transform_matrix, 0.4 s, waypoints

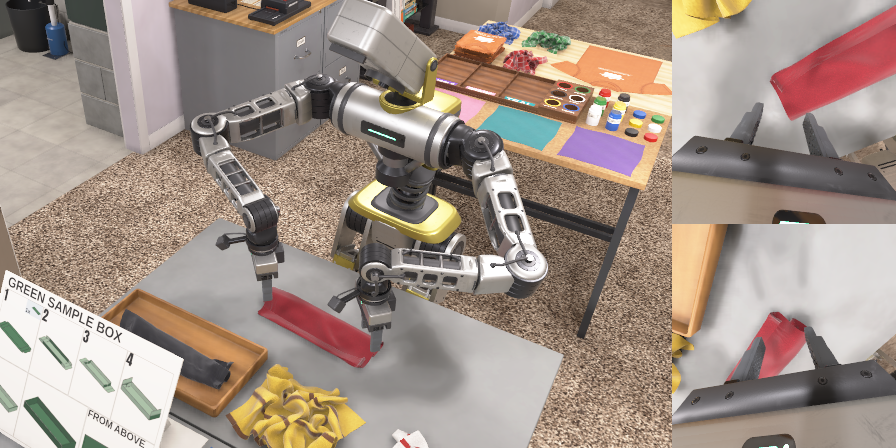R 429 -86 898, -8 -2 -100, -65 -76 7, 56. L 408 188 896, -7 0 -100, -65 -76 5, 57. Base. Camera 1328 688 1952, -67 -44 -59, -58 81 5
right matrix: 0.759 -0.646 -0.077 0.429 -0.649 -0.761 -0.020 -0.086 -0.046 0.065 -0.997 0.898; gripper: 0.056
left matrix: 0.758 -0.648 -0.075 0.408 -0.650 -0.760 -0.005 0.188 -0.054 0.052 -0.997 0.896; gripper: 0.057
base: 0.000 0.000 0.000

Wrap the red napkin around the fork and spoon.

right matrix: 0.548 -0.836 -0.038 0.416 -0.836 -0.548 -0.015 -0.086 -0.008 0.040 -0.999 0.896
left matrix: 0.551 -0.834 -0.040 0.396 -0.834 -0.551 -0.002 0.185 -0.021 0.034 -0.999 0.894
